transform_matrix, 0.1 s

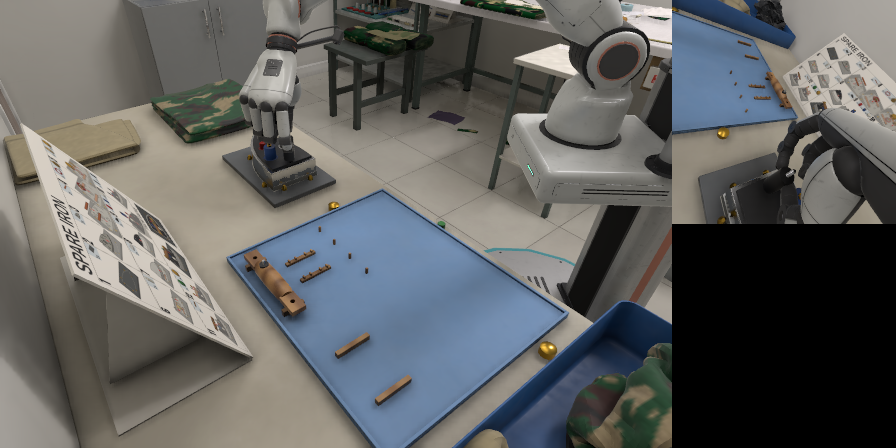R 721 109 101, 0 1 -100, 17 98 1, 3, tips 13 48 155, 35 82 156, 9 63 99, -14 59 88, -30 57 79. Base. Camera 537 955 551, 7 -79 -61, -100 -8 -2
matrix: -0.985 0.173 0.002 0.721 0.173 0.985 0.005 0.109 -0.001 0.005 -1.000 0.101; gripper: 0.003; thumb: 0.013 0.048 0.155; index: 0.035 0.082 0.156; middle: 0.009 0.063 0.099; ring: -0.014 0.059 0.088; little: -0.030 0.057 0.079
base: 0.000 0.000 0.000

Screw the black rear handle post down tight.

matrix: -0.985 0.174 0.001 0.720 0.174 0.985 0.005 0.110 0.000 0.005 -1.000 0.100; gripper: 0.000; thumb: 0.023 0.052 0.152; index: 0.029 0.078 0.153
